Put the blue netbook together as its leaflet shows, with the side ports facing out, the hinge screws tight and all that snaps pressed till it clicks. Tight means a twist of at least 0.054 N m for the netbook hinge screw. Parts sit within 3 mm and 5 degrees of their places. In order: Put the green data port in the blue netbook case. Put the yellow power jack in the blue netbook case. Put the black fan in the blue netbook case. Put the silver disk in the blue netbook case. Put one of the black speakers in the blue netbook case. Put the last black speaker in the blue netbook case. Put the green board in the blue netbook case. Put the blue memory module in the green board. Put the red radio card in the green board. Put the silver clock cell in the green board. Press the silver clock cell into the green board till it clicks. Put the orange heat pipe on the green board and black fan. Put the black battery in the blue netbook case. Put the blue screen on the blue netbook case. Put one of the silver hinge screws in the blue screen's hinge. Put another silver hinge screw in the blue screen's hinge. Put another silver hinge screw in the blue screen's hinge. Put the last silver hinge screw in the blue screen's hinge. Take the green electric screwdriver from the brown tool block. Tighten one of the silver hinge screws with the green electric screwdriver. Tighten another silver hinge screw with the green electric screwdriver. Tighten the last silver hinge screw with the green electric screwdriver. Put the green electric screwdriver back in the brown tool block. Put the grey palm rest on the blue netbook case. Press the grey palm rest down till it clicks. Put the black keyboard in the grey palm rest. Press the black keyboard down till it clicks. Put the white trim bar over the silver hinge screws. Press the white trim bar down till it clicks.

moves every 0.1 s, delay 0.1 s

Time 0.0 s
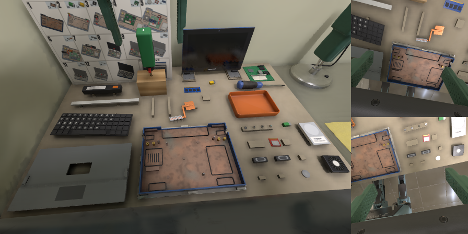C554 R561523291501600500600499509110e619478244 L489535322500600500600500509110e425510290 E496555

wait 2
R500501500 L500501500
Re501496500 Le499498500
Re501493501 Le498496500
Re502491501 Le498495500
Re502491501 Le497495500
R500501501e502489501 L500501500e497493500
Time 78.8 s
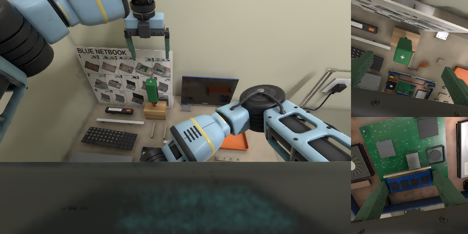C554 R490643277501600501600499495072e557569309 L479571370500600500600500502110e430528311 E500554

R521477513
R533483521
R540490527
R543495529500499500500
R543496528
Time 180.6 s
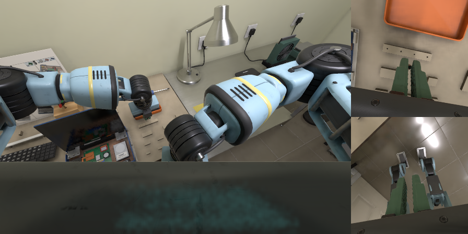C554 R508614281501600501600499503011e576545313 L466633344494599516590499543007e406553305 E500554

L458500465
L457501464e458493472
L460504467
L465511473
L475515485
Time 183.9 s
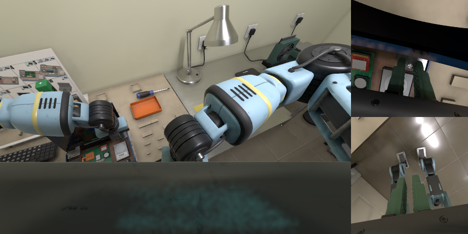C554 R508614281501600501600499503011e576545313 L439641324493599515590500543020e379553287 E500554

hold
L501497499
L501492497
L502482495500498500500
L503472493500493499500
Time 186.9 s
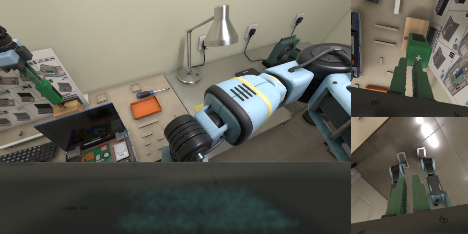C554 R508614281501600501600499503011e576545313 L368588358500600501458499591011e372535279 E500554

L496499504
hold
hold
hold
L508499497500504501505
L517497492501508501500
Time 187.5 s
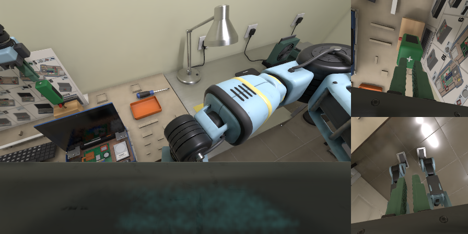C554 R508614281501600501600499503011e576545313 L366587359500600501454499589011e375535282 E500554

L529497485501512502500
L538498480501516502500
L545499478500518502505
L548500477500519502497e493497489
L549500476500519502500e495496491
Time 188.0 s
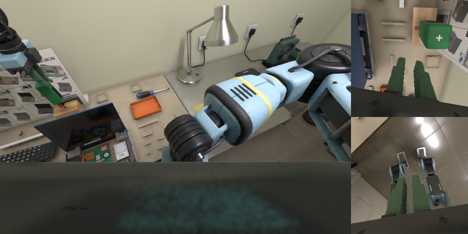C554 R508614281501600501600499503011e576545313 L383586352497600503477496597016e369535274 E500554

L549500476500519501500e497497494
L549501475500519501500
L549500476500519502500
L549500476500519502500
L549501477500519502500
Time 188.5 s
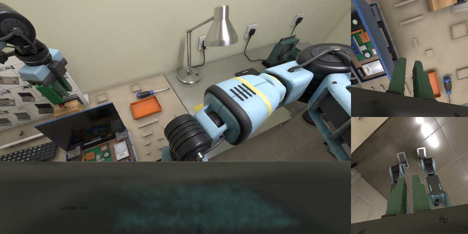C554 R508614282501600501600499503011e576545313 L409587339494600506512495599013e368533272 E500554

L547503478500519502500
L544506479500519501500e510496514
L538512481500519501500e511496514
L530520485500519502500e510503514
L522530490500519502500e508510512
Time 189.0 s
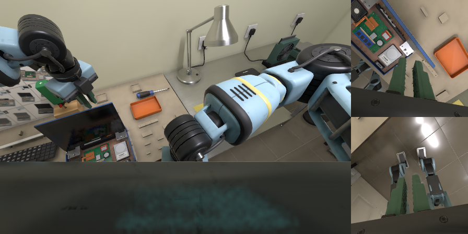C554 R508614282501600501600499503011e576545313 L432589327493599509546496589013e372532279 E500554

L514539493500519502500e505515509
L507545497501519502500e503518506
L503552498501519502500e503521505
L501554499501519502500
L500553500501519502500
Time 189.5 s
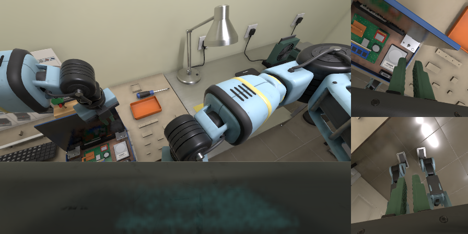C554 R508614282501600501600499503011e576545313 L440611324492599512574498567013e376540284 E500554

L499552501500517501500
L499546502500515501500
L497533505501510501500
L496520508
L497508506
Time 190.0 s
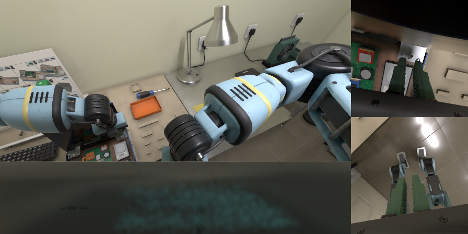C554 R508614282501600501600499503011e576545313 L439636325493599515590499543013e378551286 E500554

L499502502500500500500
hold
L500500500
L501500499500500500494
L503502494
L506505489e502501502
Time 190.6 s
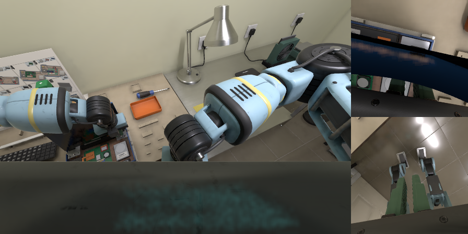C554 R508614282501600501600499503011e576545313 L438638326493599515590499543006e379552286 E500554

L506508489
L504509493
L501508498
L499506502
L498503504
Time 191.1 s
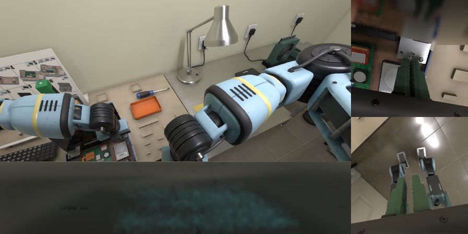C554 R508614282501600501600499503011e576545313 L441642322493599515590499543004e380554287 E500554

L498501504
L498500505
L498499505
L499496502
L500493499
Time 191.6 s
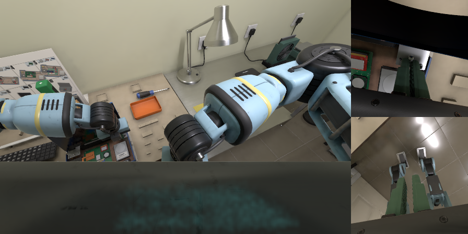C554 R508614282501600501600499503011e576545313 L440643324493599515590499543004e380554287 E500554

L500492499
L500493500
hold
hold
hold
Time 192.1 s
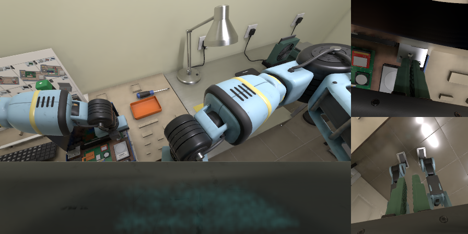C554 R508614282501600501600499503011e576545313 L440639324493599516590499543004e379553287 E500554

L499500502502500501509
L498499505504501502500
L497498508505502503500
L496498509506503504500
L497499508505503503500
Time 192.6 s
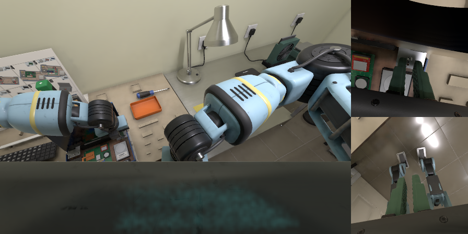C554 R508614282501600501600499503011e576545313 L439639326491598520591500542013e379553287 E500554

L498499505504502502500
L499499503
hold
hold
hold
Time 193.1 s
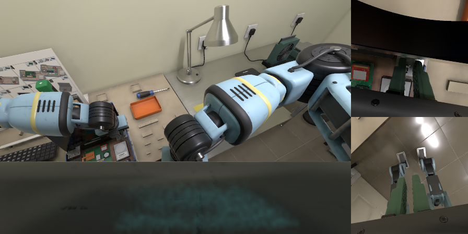C554 R508614282501600501600499503011e576545313 L438638329488596526592501539013e380553287 E500554

L500505500
L500510500
L500511500
L500507500
hold
L499506500
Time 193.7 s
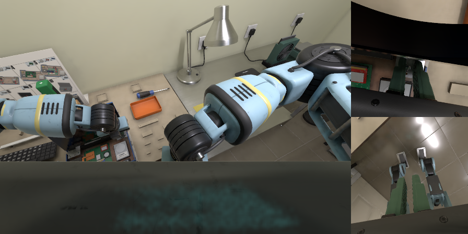C554 R508614282501600501600499503011e576545313 L438641329488596527592500539013e380554288 E500554

hold
hold
L500502500499499500503
L500498499
L500496500500500499495
hold
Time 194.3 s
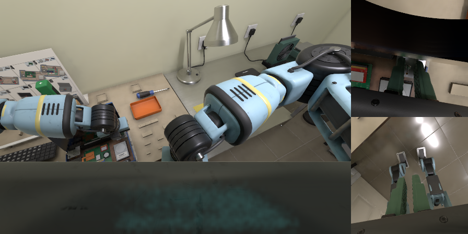C554 R508614281501600501600499503011e576546313 L438641328488596526592501540016e380554287 E500554

hold
hold
hold
hold
L500502500
L500505500499500500500
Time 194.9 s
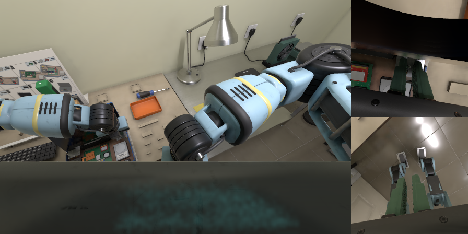C554 R508614282501600501600499503011e576545313 L438640328489596527592500539011e380554287 E500554

L500506500
L500505500499501500500
hold
hold
hold
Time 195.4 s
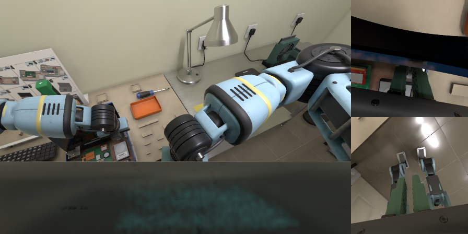C554 R508614282501600501600499503011e576545313 L438642328489596525592500539011e380555287 E500554

L500500500500500500490
hold
hold
hold
L500497499
L501492497
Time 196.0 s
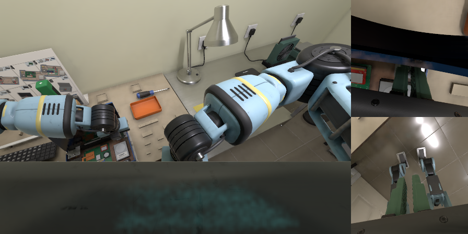C554 R508614282501600501600499503011e576545313 L438642328489596525592500539007e380555287 E500554

L502487495e499492500
L504486492e498491500
L504489492
hold
hold
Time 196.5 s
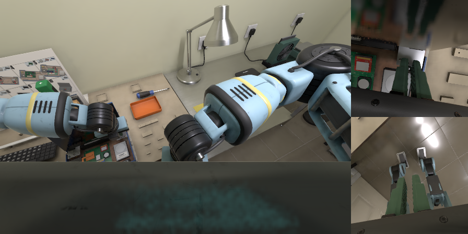C554 R508614282501600501600499503011e576545313 L439636325489596525592500539007e379551287 E500554

hold
L501498500500496501500
L502496499500492502500
L505495499500488503500
L508496498500485503500
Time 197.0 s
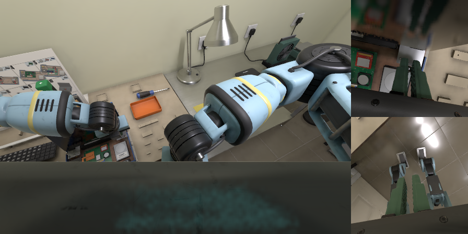C554 R508614282501600501600499503011e576545313 L440635325485596524589502546007e380551288 E500554

L510497498500482504500
L512497498500481504500
L514498498500482504500
L514499497500482504500
L514499497500481504500
